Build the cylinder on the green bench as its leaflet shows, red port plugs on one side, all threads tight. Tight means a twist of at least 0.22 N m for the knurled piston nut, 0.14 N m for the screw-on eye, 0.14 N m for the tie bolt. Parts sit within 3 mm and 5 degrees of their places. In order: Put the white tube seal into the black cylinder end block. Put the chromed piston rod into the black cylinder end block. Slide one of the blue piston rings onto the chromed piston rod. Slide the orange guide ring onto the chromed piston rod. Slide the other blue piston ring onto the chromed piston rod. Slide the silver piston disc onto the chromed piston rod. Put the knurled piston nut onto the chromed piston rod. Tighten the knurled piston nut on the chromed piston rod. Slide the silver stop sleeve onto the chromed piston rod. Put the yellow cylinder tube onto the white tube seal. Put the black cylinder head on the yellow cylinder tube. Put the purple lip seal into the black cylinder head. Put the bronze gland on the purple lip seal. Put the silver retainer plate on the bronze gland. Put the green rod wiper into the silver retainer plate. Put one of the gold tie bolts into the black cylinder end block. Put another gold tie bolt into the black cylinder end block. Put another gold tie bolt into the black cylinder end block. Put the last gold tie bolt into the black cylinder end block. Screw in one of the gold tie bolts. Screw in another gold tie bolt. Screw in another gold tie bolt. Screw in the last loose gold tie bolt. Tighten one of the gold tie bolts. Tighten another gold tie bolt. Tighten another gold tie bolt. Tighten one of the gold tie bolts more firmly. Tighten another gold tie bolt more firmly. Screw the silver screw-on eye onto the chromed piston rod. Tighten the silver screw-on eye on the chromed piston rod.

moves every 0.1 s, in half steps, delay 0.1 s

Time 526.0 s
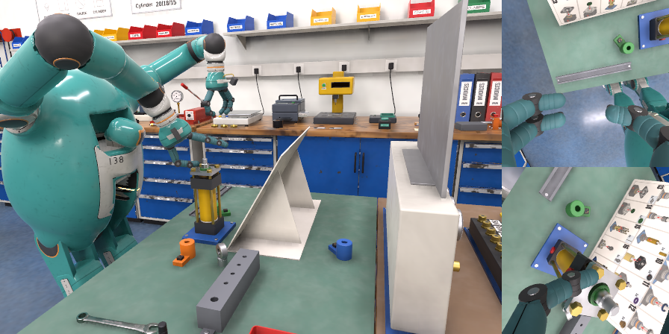C515 R456567493542589514585455527081t500506634i512604628m488604628e416486417 L468539556500600500444500417041t500530629i512472630m488472630e443482627

R535494516501536496500t500518489
R535496514501536496500
R536498512501534496500e521494539
R537498508501522496500t500519486
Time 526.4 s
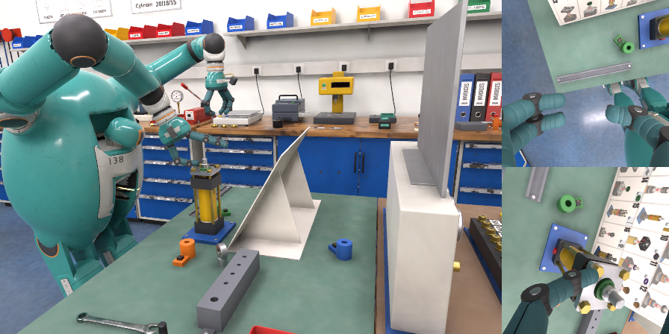C515 R455566494545589502589455504081t500506636i512604628m488604628e420486423 L467539557500600500444500417041t500530629i512472630m488472630e443482627

Rt500519484
hold
hold
Rt500499499i500476515m500476514
Rt500450510i500452518m500449518
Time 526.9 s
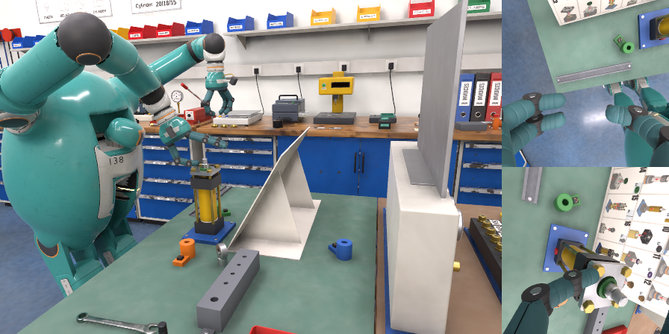C515 R455566494545590499590455499080t500506635i512603628m488603629e421485426 L467539557500600500444500417041t500530629i512472630m488472630e443482627

Rt500411501i500461516m500461515
Rt500413497i500486506m500487505
R508512501t500446496i500504502m500505502
Rt500491501m500507501
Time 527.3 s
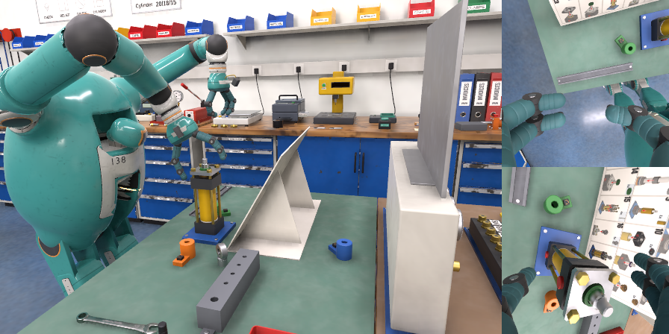C515 R461567495546589499589454498126t500422641i512566647m488565646e422485427 L469540557500600500444500417041t500530629i512472630m488472630e443482627

Rt500510506i500505500m500504500
Rt500509505i500504500m500504500
hold
R500500500t500506501i500496500m500496500
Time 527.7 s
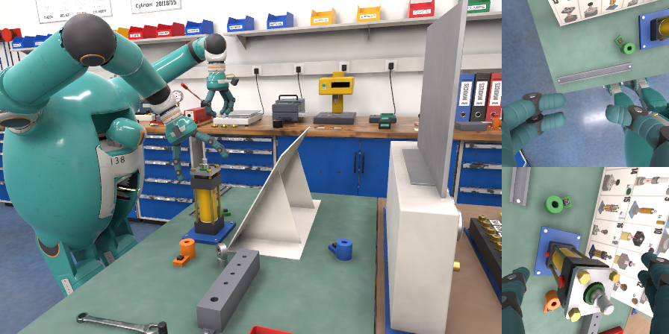C515 R460566495546589499589454498126t500424645i512574647m488573647e421485427 L469540557500600500444500417041t500530629i512472630m488472630e443482627

R490500499t500513500i500488500m500488500
R480500495
R477500494t500509499i500490499m500490499
R476498496t500507499i500490499m500490499
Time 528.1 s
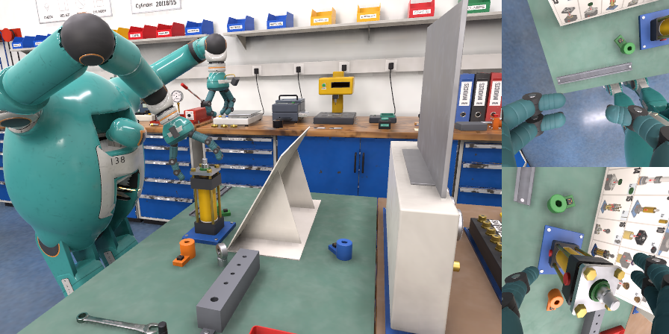C515 R457566494546589500589454498109t500436646i512563647m488562647e421485426 L469540557500600500444500417041t500530629i512472630m488472630e443482627

R478488497t500506500i500489500m500489500
R479476499t500506500i500488500m500488500
R480462502t500507500i500488500m500488500
R482452498t500507500i500488500m500488500
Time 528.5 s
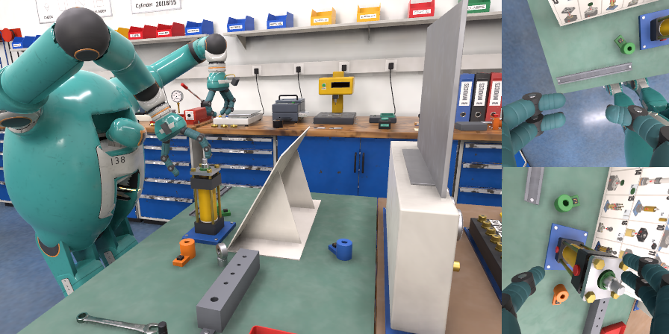C515 R452562494546589500589454498089t500444646i512550647m488549647e419483425 L469540557500600500444500417041t500530629i512472630m488472630e443482627

R482452490498490499500t500508500i500488500m500488500
R484458478496478499500t500508500i500488500m500488500
R485474457493458496500t500509500i500488500m500488500e441490431
R488492437490440492500t500509500i500488500m500488500e422508406
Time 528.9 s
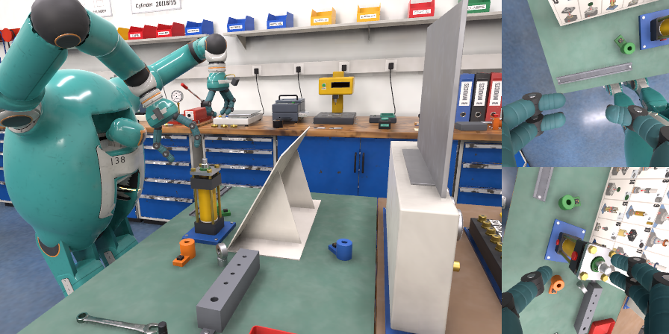C515 R449552490547588504587452510066t500453646i512536647m488535647e413477420 L469540557500600500444500417041t500530629i512472630m488472630e443482627

R491504427489432494500t500509500i500488500m500489500e410524398
R497512429489430494500t500512500i500495500m500495500e408532410
R507518437487432494500t500512500i500495500m500496500
R517524444485432495500t500512500
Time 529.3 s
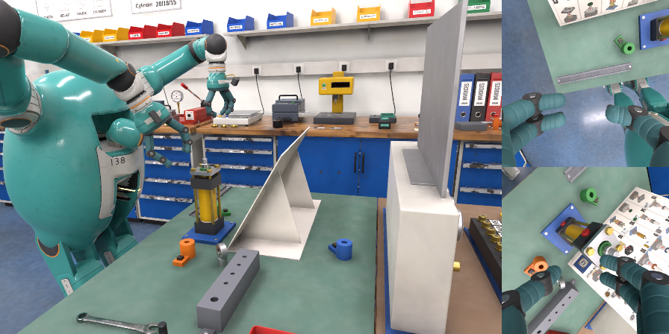C515 R447554475546586521568451555043t500465646i512525647m488524647e394481399 L469540557500600500444500417041t500530629i512472630m488472630e443482627

R528534450482432496500t500502499i500496499m500496499
R537540453482434496500t500502500i500499500m500499500
R542544457482434498500t500505499i500497499m500497499
R541546459478432501500t500516496i500490497m500490497
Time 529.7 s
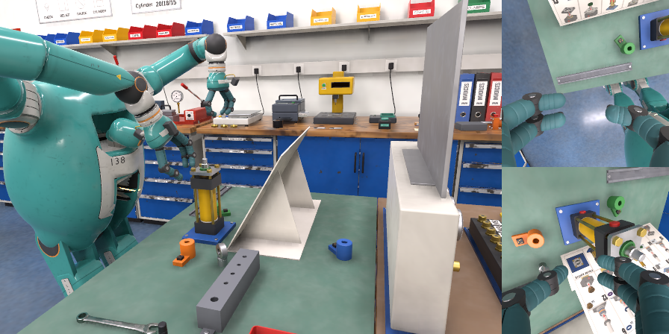C515 R453561464535589531530458586034t500471645i512522646m488522646e386488392 L469540557500600500444500417041t500530629i512472630m488472630e443482627

R541546459474432502500t500504500i500501500m500501500
R541544459474432502500i500503501m500503501e547524518
R541544459473432504500e551522524
R541544459472434503500e554524529
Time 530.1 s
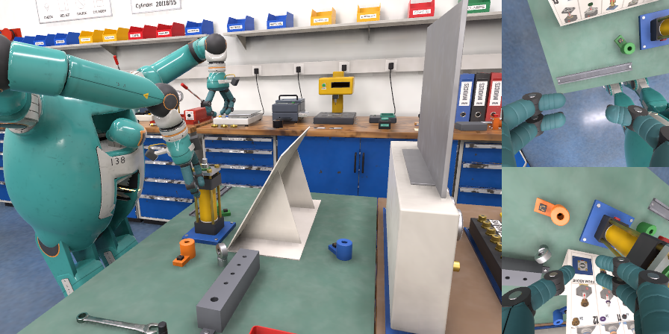C515 R462572455517595528483475595026t500478645i512521646m488521646e394495394 L469540557500600500444500417041t500530629i512472630m488472630e443482627

R541544459472434503500e553526531
R541544461473434504500e552526534
R538548462473436504500
R535548465474440502500
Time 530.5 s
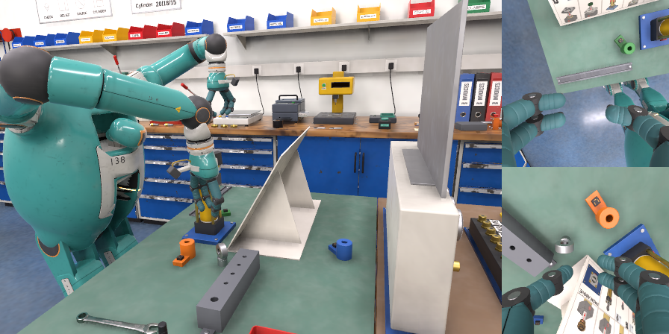C515 R471582446503599513439492579028t500477645i512522646m488522646e406501400 L469540557500600500444500417041t500530629i512472630m488472630e443482627

R522550478480454502500
R510548491487472502500
R503532497492486499500
hold
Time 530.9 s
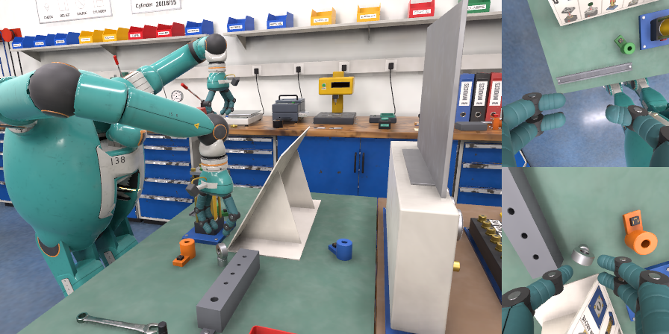C515 R475591441499600501419499558029t500477645i512522646m488522646e414507406 L469540557500600500444500417041t500530629i512472630m488472630e443482627

R500502500
hold
hold
hold
R502490501500516500500t500493500i500507500m500507500
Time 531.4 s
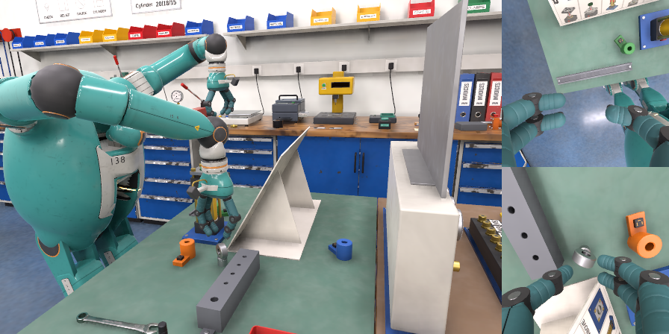C515 R475593441500600500418500557029t500477645i512522646m488522646e414508407 L469540557500600500444500417041t500530629i512472630m488472630e443482627

R504482501500532500500t500486500i500514500m500514500e502484505
R506474500500544500500e502478505
R506474500500550500500e501482504
R503490499500550500500e501492503
